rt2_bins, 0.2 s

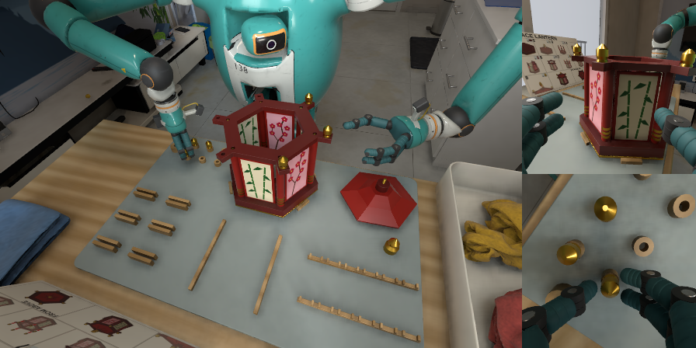R 340 -168 824, 0 0 -100, 71 71 0, 22, tips 0 -20 146, 12 19 147, -12 19 147. L 302 296 935, 50 -86 0, -86 -50 0, 89, tips 0 54 145, 12 -53 146, -12 -53 147. Base. Camera 796 265 1340, -62 -27 -74, -33 94 -7

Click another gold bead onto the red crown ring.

0 128 128 128 128 128 128 230 128 132 128 128 124 128 128 123 128 128 128 128 128 128 128 74 128 128 128 128 128 128 128 128 128 128 128 128
